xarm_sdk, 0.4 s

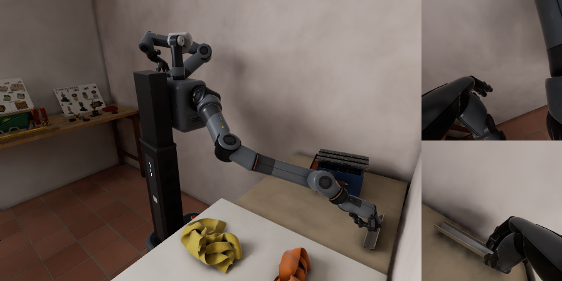R 214 -898 820, 28 -19 -94, 22 -94 25, 12, tips 17 33 123, 25 61 124, 6 61 125, -13 40 66. L 142 355 1238, 0 1 -100, -92 -38 0, 96, tips 17 13 122, 29 -106 123, 6 -107 125, -18 -107 121. Base. Camera -605 -1108 1424, 56 74 -37, 79 -62 -4
right.set_servo_cartesian([214.3, -898.3, 820.1, 165.0, -13.1, 16.4])
right.set_gripper_position(107)
right.move_thumb(16.9, 32.5, 123.5)
right.move_index(24.8, 60.9, 124.2)
right.move_middle(5.6, 61.2, 124.9)
right.move_ring(-13.1, 40.3, 66.2)
left.set_servo_cartesian([142.3, 354.9, 1238.0, -179.9, 0.8, -67.4])
left.set_gripper_position(850)
left.move_thumb(16.8, 12.7, 121.9)
left.move_index(29.1, -106.0, 123.5)
left.move_middle(5.6, -106.9, 124.6)
left.move_ring(-18.0, -107.0, 121.0)
base.move(0.0, 0.0, 0.0)

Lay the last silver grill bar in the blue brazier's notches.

right.set_servo_cartesian([262.4, -885.6, 829.5, 164.8, -1.0, 12.2])
right.set_gripper_position(108)
right.move_thumb(16.9, 32.3, 123.5)
right.move_index(24.4, 61.3, 124.2)
right.move_middle(5.6, 61.3, 124.9)
right.move_ring(-13.3, 40.2, 65.9)
left.set_servo_cartesian([142.4, 355.0, 1237.9, -179.9, 0.8, -67.4])
left.move_thumb(16.9, 12.6, 122.0)
